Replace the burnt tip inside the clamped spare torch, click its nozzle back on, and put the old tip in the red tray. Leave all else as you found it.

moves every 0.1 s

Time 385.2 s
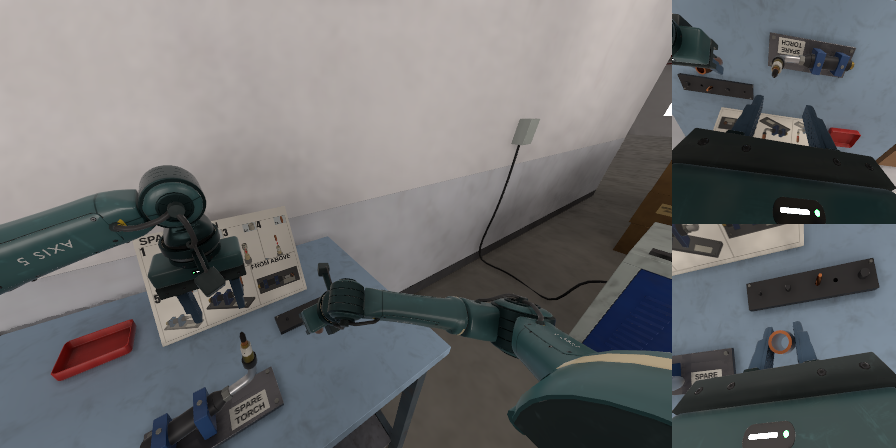C528 R486620348466581549582500557026e579584314 L450577318496599510411501455056e395540268

R502527501 L523517500493515497500
R500520499 L515513499496513498500
R500510500 L507508499498508499500
R500504500
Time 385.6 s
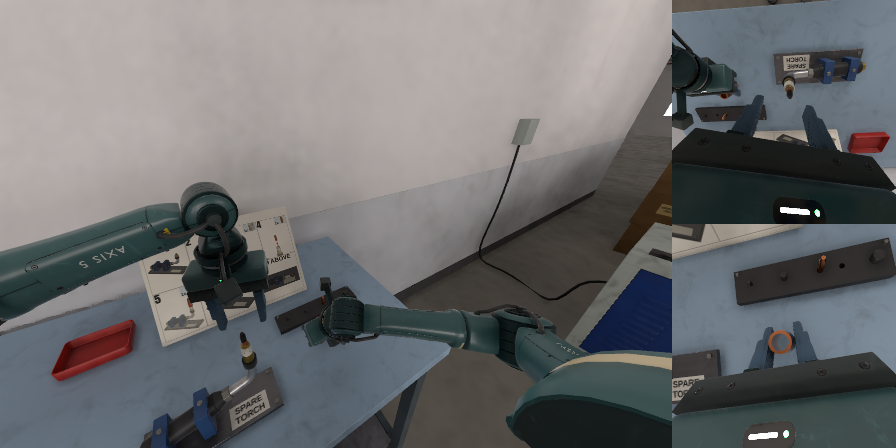C528 R487631348466581549582500557026e580587312 L459584318500600500404500474056e400543272

hold
hold
L500499500500502500500
R500501500 L500500500500514500500
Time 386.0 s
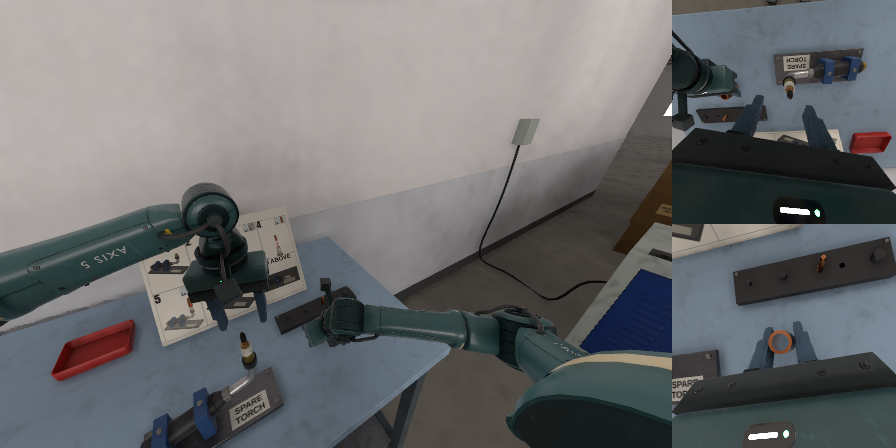C528 R487632349466581549582500557026e580587312 L459584318500600500403500475056e400543272

R500504500 L500500500501528500500
R500506500 L500500500501536500500
R500506500 L500500500501537500500
R500506499 L500500500501537500500
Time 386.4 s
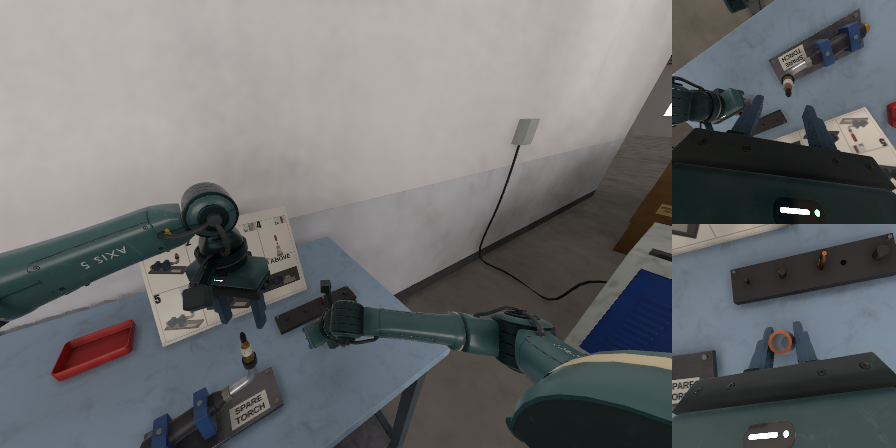C528 R487634349466581549582500557026e580588311 L459584318500600500402500521056e400543272

R500506499 L500500500501536500500
R500506500 L500500500500525500500
R500506500 L500500500500511500500
R500506500
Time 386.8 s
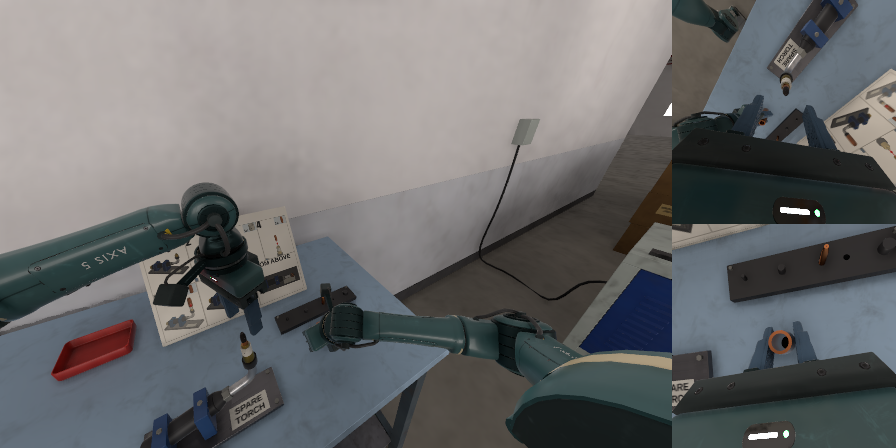C528 R487636349466580549582500557026e580589310 L459584318500600500416500555056e400544272

R500500500
hold
hold
hold
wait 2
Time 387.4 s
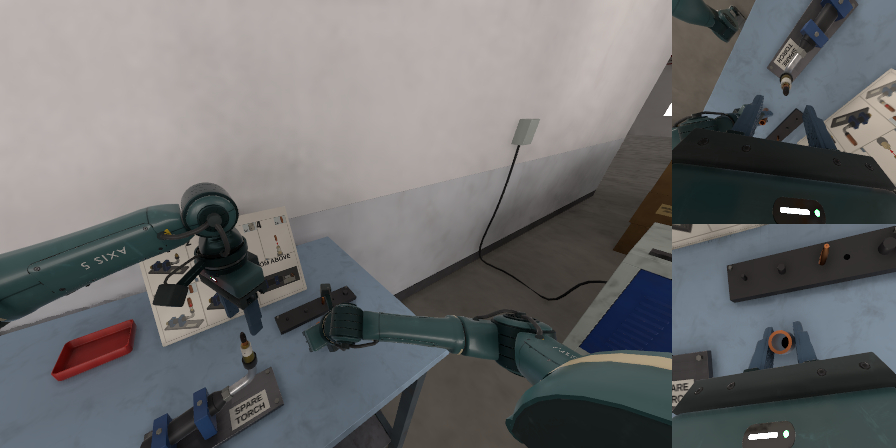C528 R487636349466580549582500557026e580589310 L459584318500600500416500555056e400544272

R500500499500500500529 L498503498
L497507495500500500465
R500500500 L496513494
L496517496
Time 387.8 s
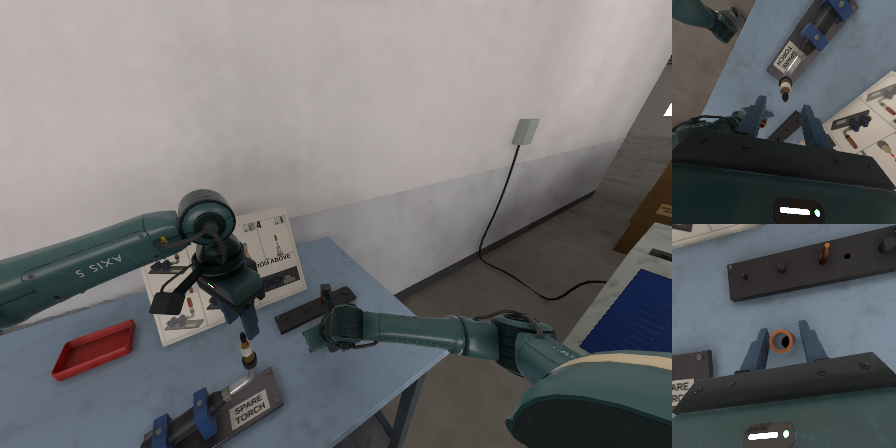C528 R487636349466580549582500557046e580589310 L458587317500600500416500555044e399545271

L498516498
L500512499
L500506500
L500503500
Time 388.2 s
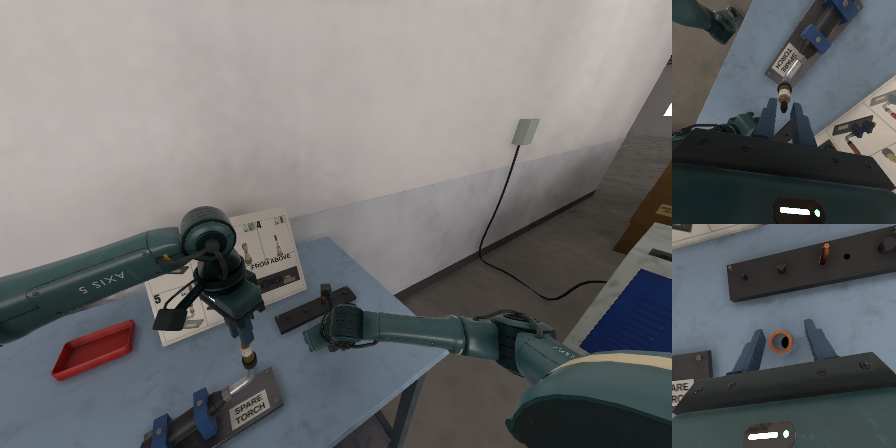C528 R487636349466580549582500557055e580589310 L457592316500600500416500555021e398548270

hold
L500500500500500500479
hold
hold
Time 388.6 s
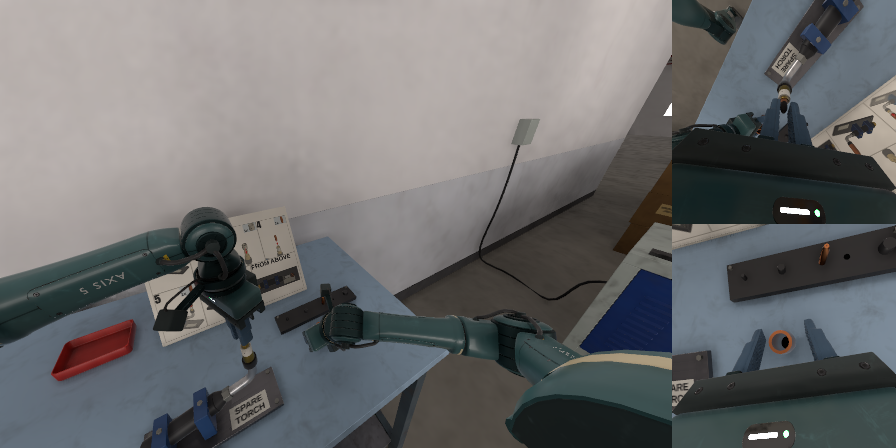C528 R487636349466580549582500557055e580589310 L457592316500600500416500555010e398548270

hold
hold
hold
R500496500 L500500500499488500500
R500489500 L500500500499466500500
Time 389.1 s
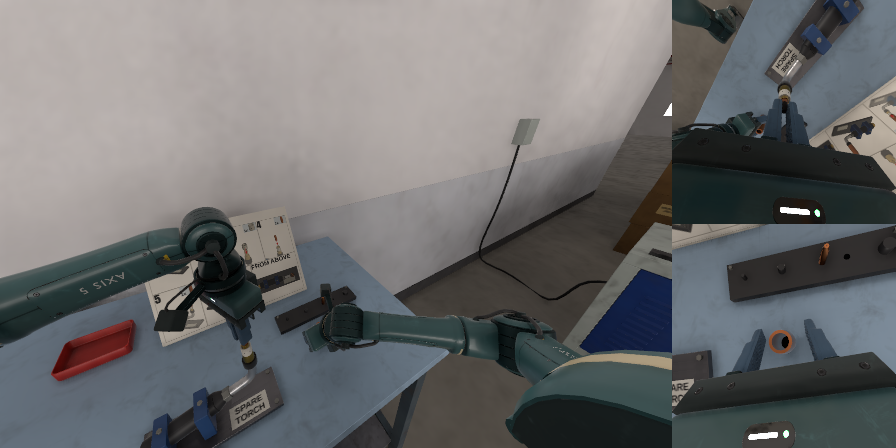C528 R487636349466581549582500557055e580589310 L457592316500600500413500550008e398548270

R500479500 L500500500499449500500
R500470500 L500500500499443500500
R500461501499500499500 L500500500498442500500
R500455503498501499500 L500500500498443499500
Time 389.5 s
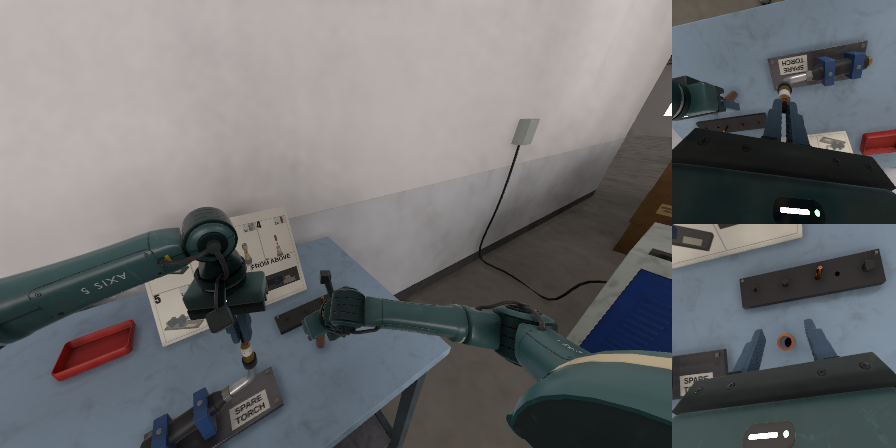C528 R487624349467581549582500557055e580585313 L457592316500600500403500474008e398548270

R501461510495502497500 L500500500499443499500
R502479519490503494500 L500500500499443500500
R503493526486503492500 L500500500499443500500
R503500528484503491500 L500500500499443500500
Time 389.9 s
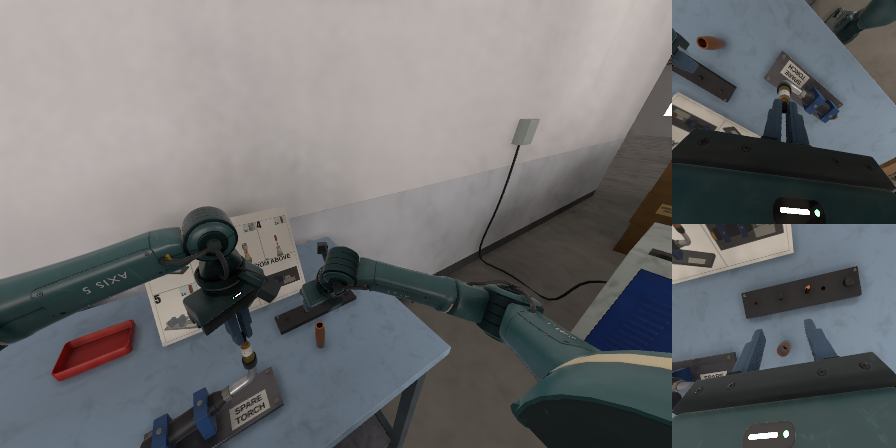C528 R488613356475589539584501554055e574579319 L457592316500600500454500411008e398549270

R503503527484504491493 L500500500499443500500
R503506526485504491500 L500500500499443500500
R504507526485504491500 L500500500499442500500
R504509526485504492500 L500500500499442500500
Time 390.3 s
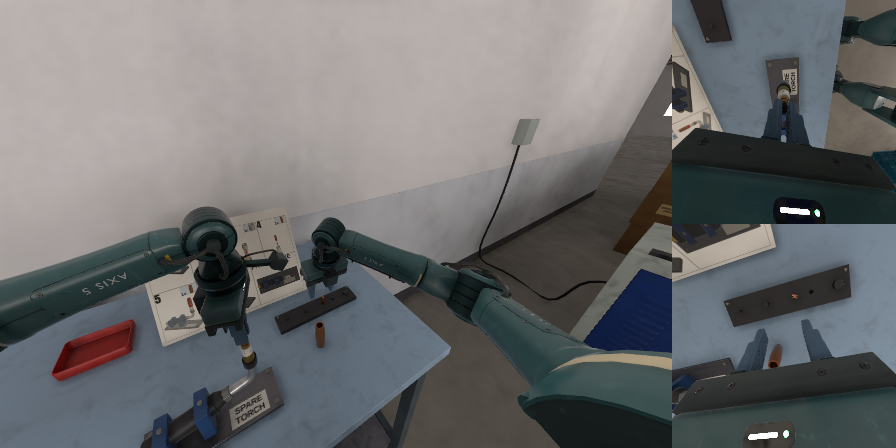C528 R489615366487597521587501550048e562574324 L457592316500600500524500403008e398549270

R503512524486503492500 L500500500499443500500
R503519520488503493500 L500500500499443500500
R503522515492502495500 L500500500498443499500
R502521508496501497500 L500500500498443499500
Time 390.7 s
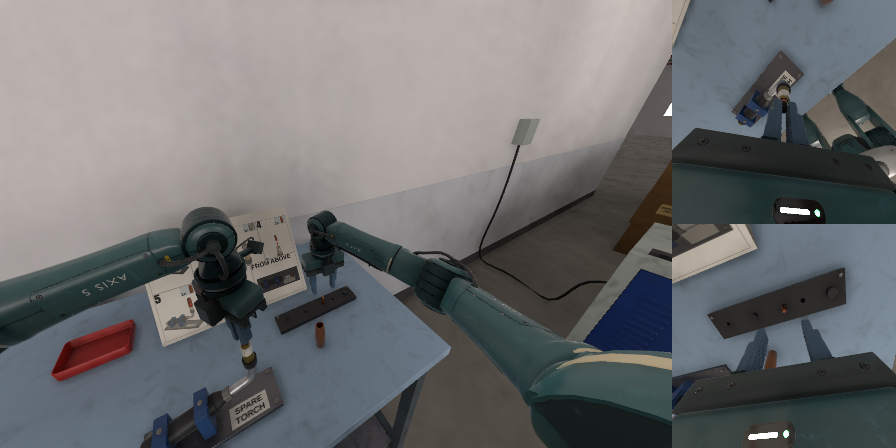C528 R490621375498600502589501545048e548571327 L457592316500600501588501452008e398549270

R501515503 L500500500498442499500
L500500500499443500500
L500501500499443500500
L500501500499443500500
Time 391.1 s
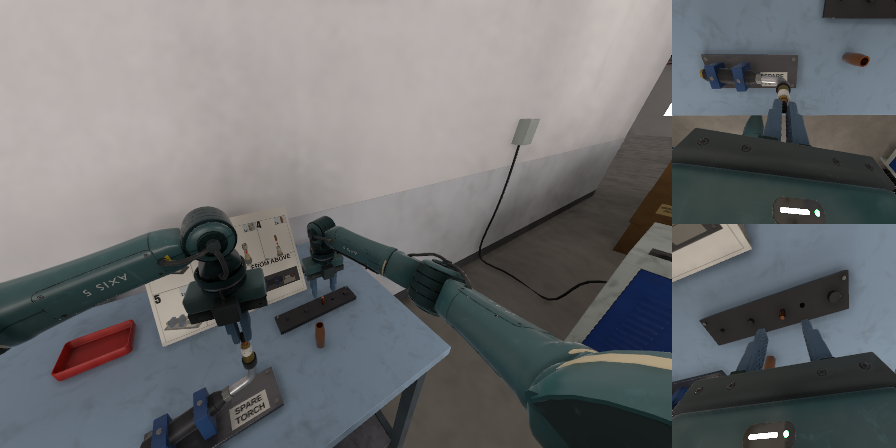C528 R490626376500600500589500545048e546572326 L457592316500600500591500542008e398550270

L500501500498442499500
L500501500498442500500
L500501500499443500500
L500501500499443500500
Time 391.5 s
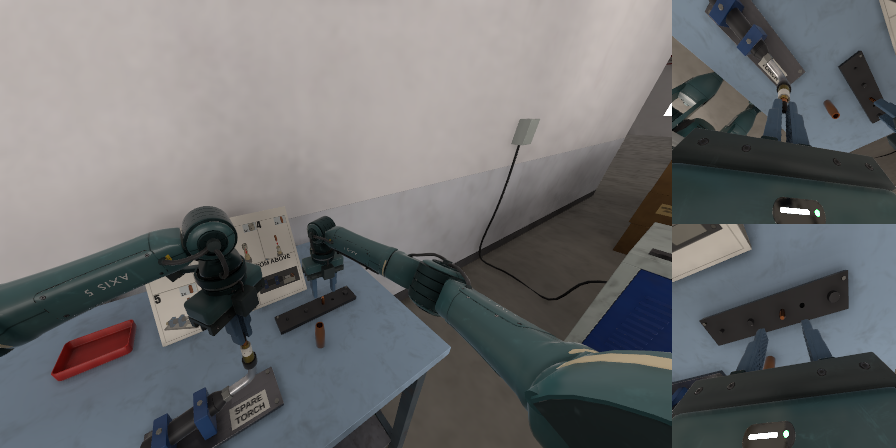C528 R490626376500600500589500545048e546572326 L457592316500600500530500595008e399551270

L499500500499451500500
L500497500499466500500
L500496500500481500500
R500500500 L500496500500492500500
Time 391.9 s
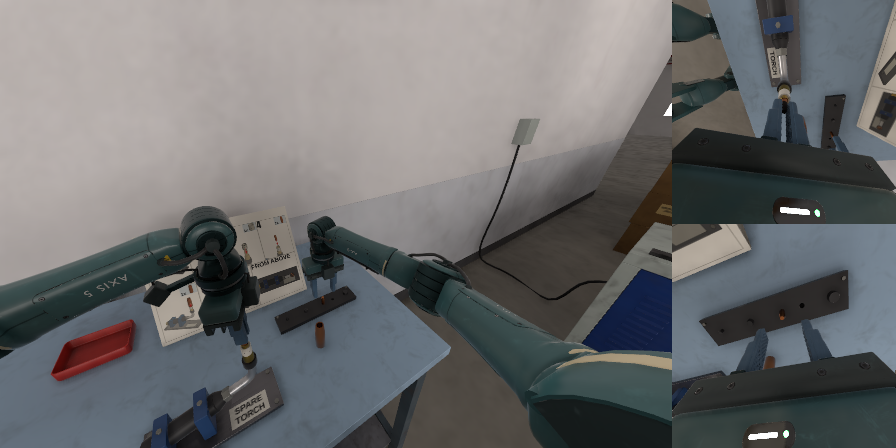C528 R490626376500600500589500545048e546572326 L457592316500600500478500597008e399551270

hold
hold
R500505501500501500474 L500498500500504500515
R499511501 L500500500500511500509
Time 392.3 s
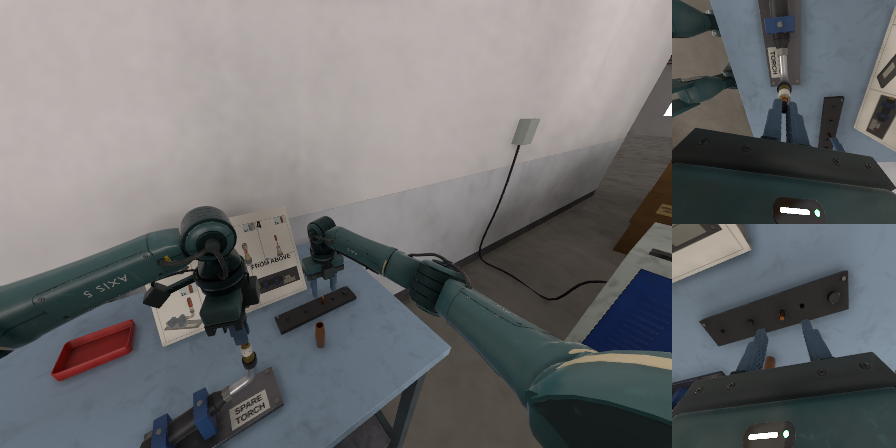C528 R491626376500600500589500545048e546572326 L457592316500600500476500597008e399551270

R498514501500500500500 L500502500500529500500
R498514502 L500503500501546500500
R498514502 L500501500501556500500
R499514502 L500500499501557500500
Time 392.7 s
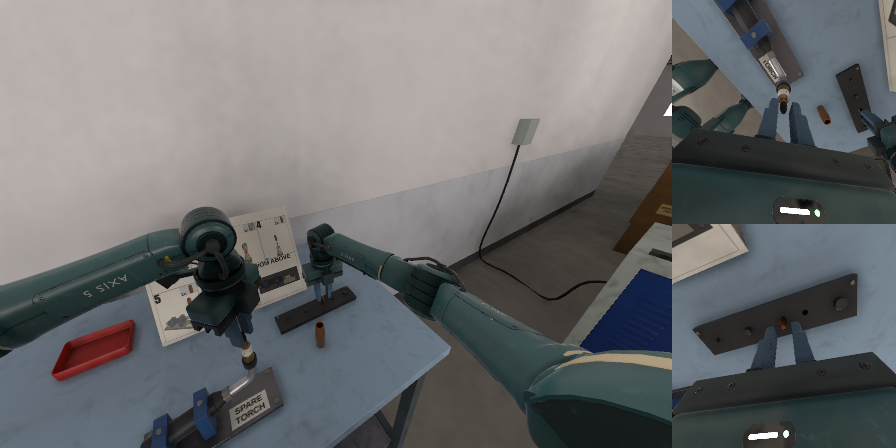C528 R490633377500600500589500545022e544573325 L457592316500600500535500594017e398551270

R499513502 L500500499501557500500
R499512502500500500478 L500501500501558500500
R499508501 L499501500501558500500
L500500500501558500500
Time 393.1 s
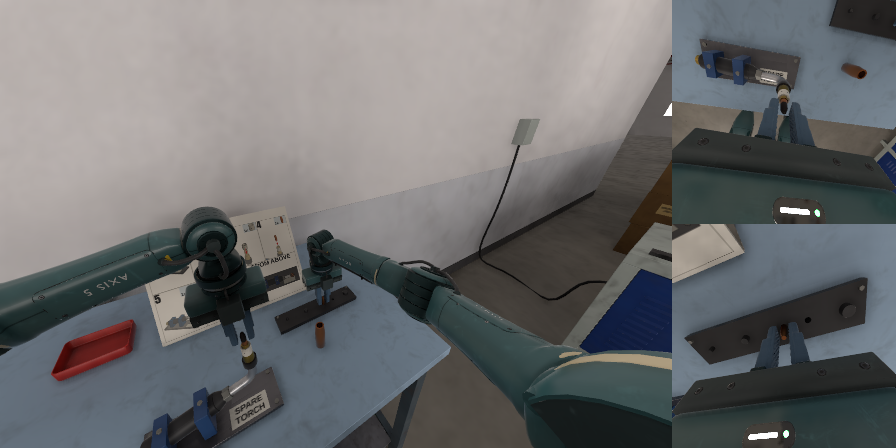C528 R489637378500600500590500545010e541574324 L457592316500600500593500537017e398550270

L500500500502558500500
L500500500502558500500
L500500500501557500500
L500500500501557500500
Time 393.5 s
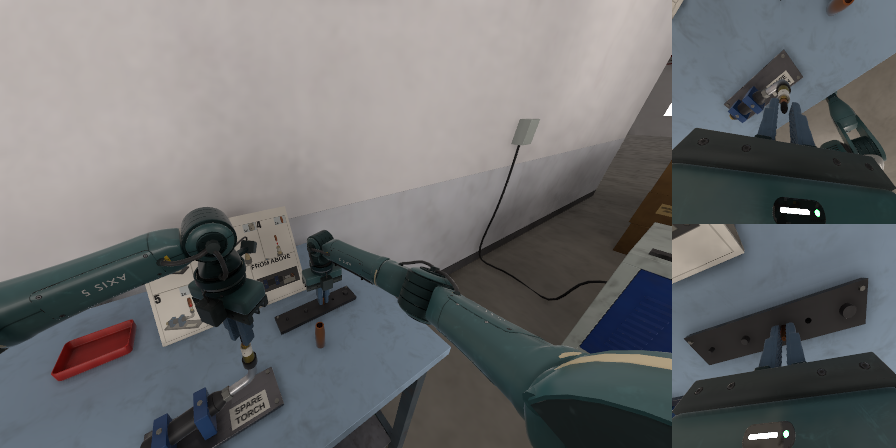C528 R489637378500600500590500545008e541574324 L457592316500600500590500456017e398549270

L500500500501558500500
L500500500501558500500
L500500500501558499500
L500500500501558499500
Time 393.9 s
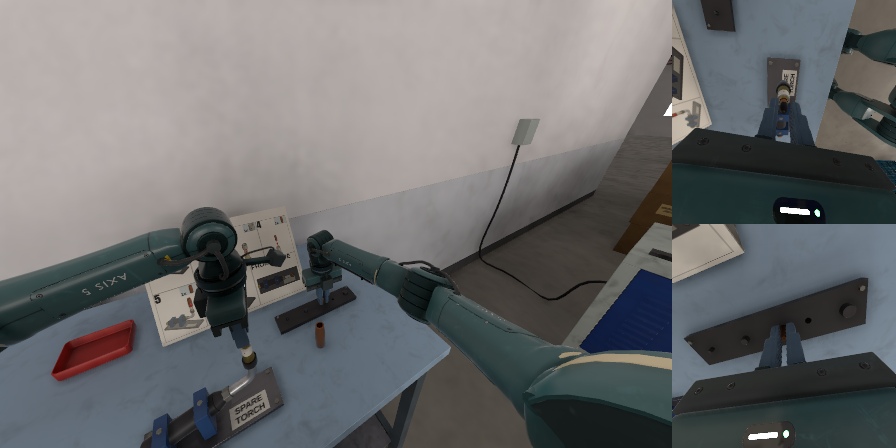C528 R489637378500600500590500545008e541574324 L457592316500600500538500407017e398549270

L500500500501558500500
L500500500501557500500
L500500500501557500500
L500500500501558500500
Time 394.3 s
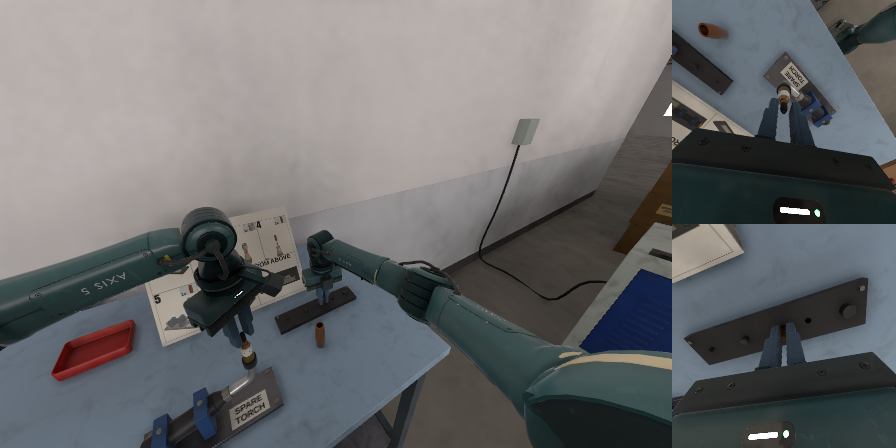C528 R489637378500600500590500545008e541574324 L457592316500600500448500415017e398549270

L500500500501558500500
L500500500501558500500
L500500500501558500500
L500500500501558499500
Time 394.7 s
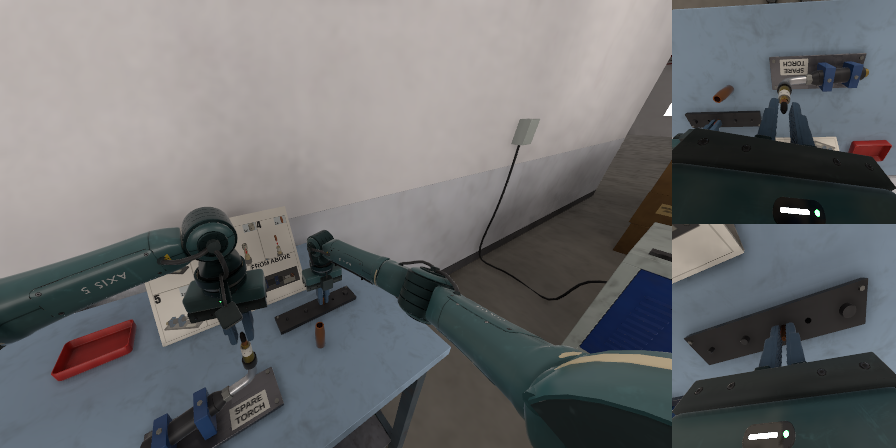C528 R489637378500600500590500545008e541574324 L457592316500600500402500482017e398548270

L500500500501557499500
L499500500501554500490
L500500500501538500500
L500500500501520500500
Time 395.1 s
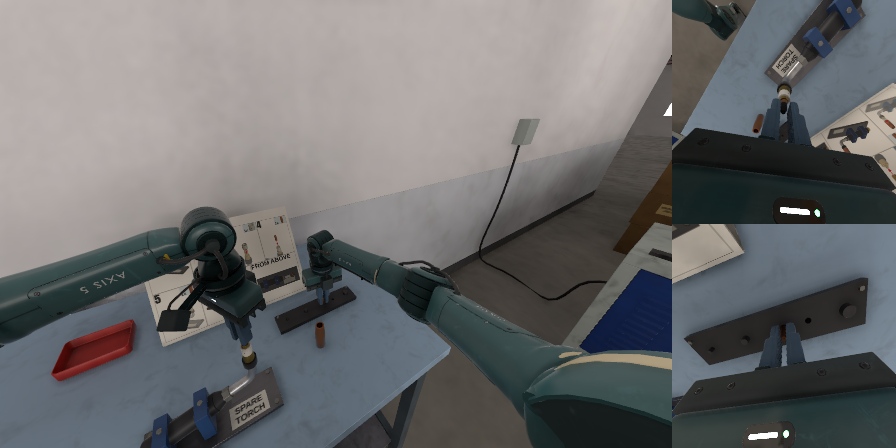C528 R489637378500600500590500545008e541574324 L457592316501600500415501552010e398548270

L500500500501508500500
hold
L500500500500500500497
hold
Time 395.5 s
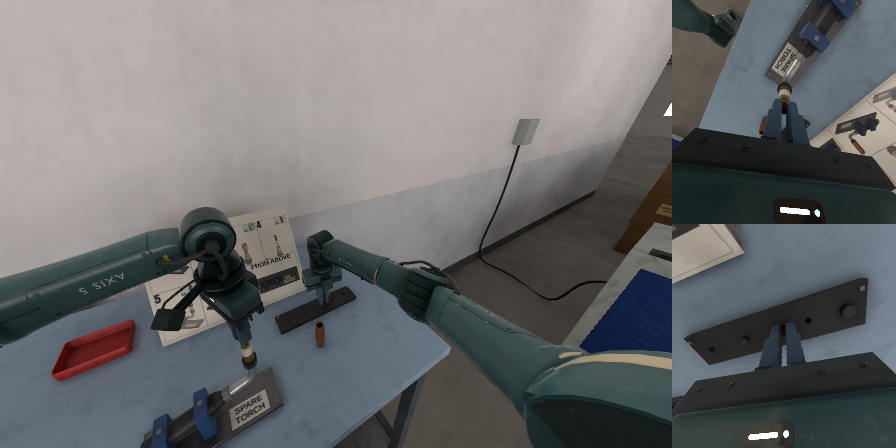C528 R489637378500600500590500545008e541574324 L457592316500600500419500558008e398548270

hold
hold
R500494500 L500500500499477500500
R500488500500499500500 L500500500499453500500
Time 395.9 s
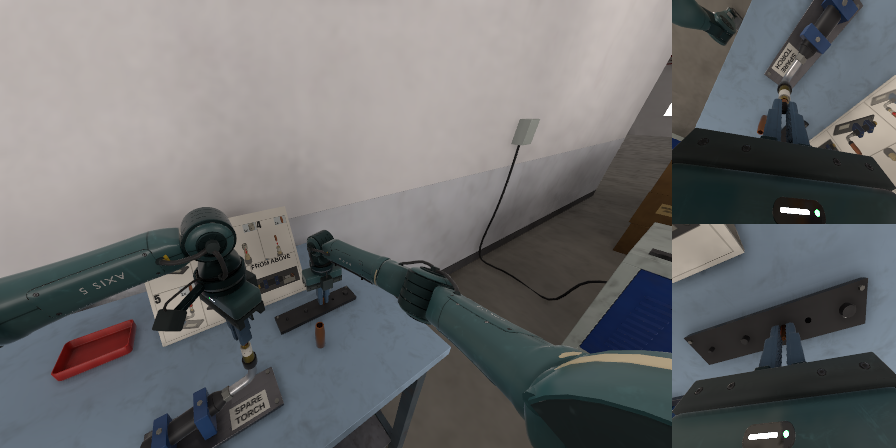C528 R489637378500600500589500545008e542574325 L457592316500600500412500548008e398548270

R500485500500495500500 L500500500499443500500
R500486500500490500500 L500500500498442500500
R499486500500485500500 L500500500498442499500
R499485500500482500500 L500500500499442499500
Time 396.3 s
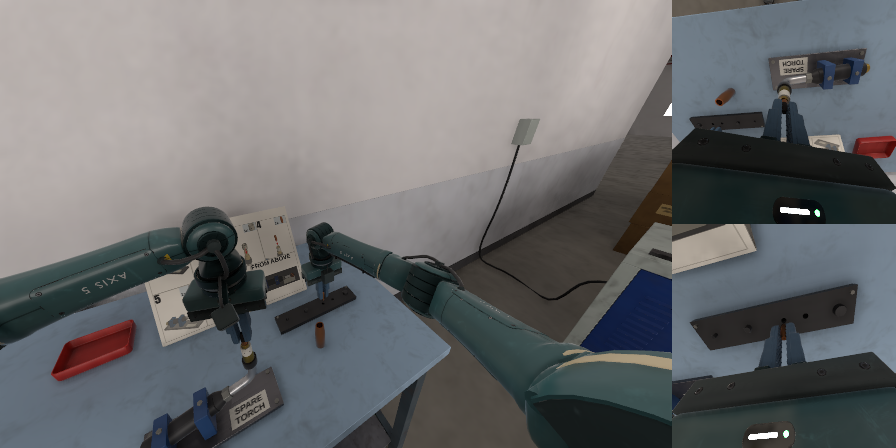C528 R489631378500600500583500556008e543572326 L457592316500600500405500467008e398548270

R500484500500480500500 L500500500499443500500
R501484500500480500500 L500500500499443500500
R500484500500480500500 L500500500499442500500
R499484500500481500500 L500500500499442499500
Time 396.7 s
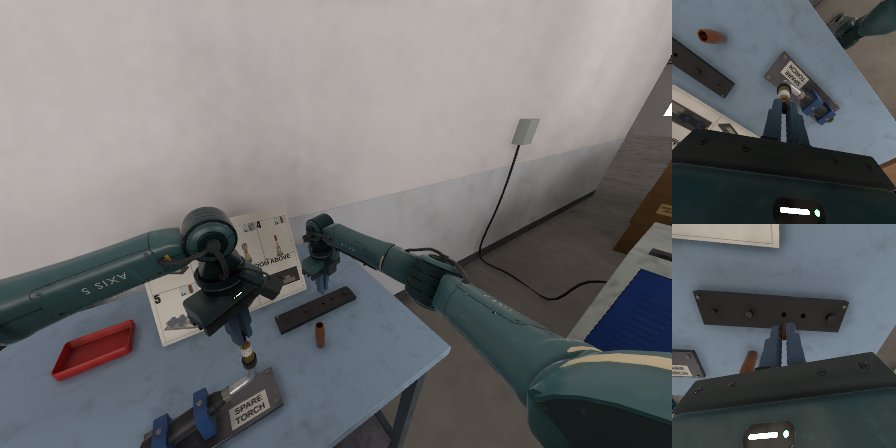C528 R489624378500600500563500577008e545569327 L457592316500600500460500408008e398549270

R499484500500484500500 L500500500499442499500
R500487500500484500500 L500500500499442500500
R501493500499475500500 L500500500499443500500
R501497500499463500500 L499500500499442500500
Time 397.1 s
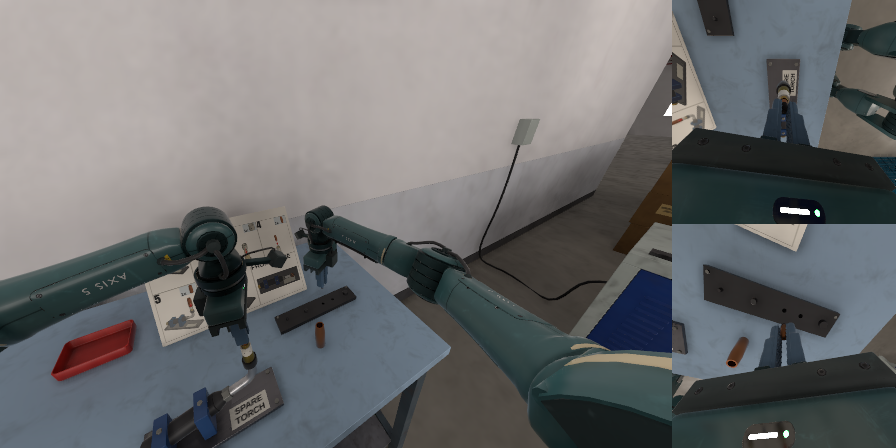C528 R489619378500600500538500592008e545566328 L457592316500600500542500409009e398549270

R500499500500457500500 L499500500498442500500
R499500500500455500500 L500500500498442500500
R500500500500455500500 L500500500498443500500
R499500500500455500500 L500500500499443500500
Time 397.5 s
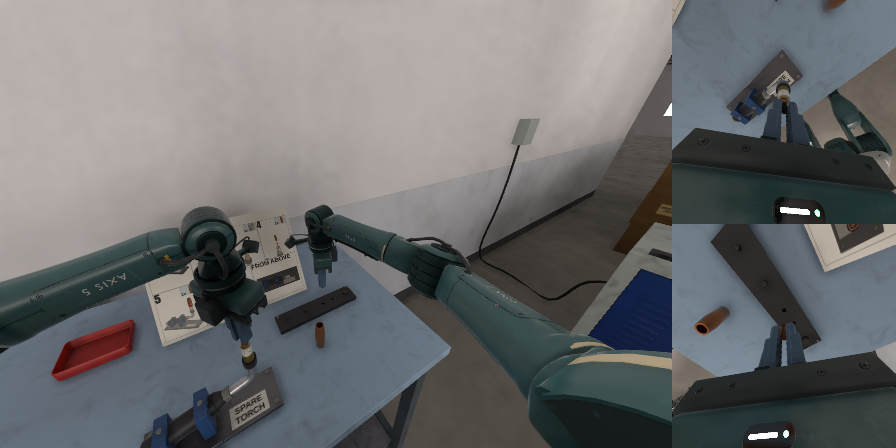C528 R489619378500600500483500599008e546564328 L457592316500600500592500461009e398550270

R500500500500455500500 L500501500499442500500
R500500500500455500500 L500501500498442500500
R500500500500455500500 L500501500498442500500
R500500501500456500500 L500501500498443500500
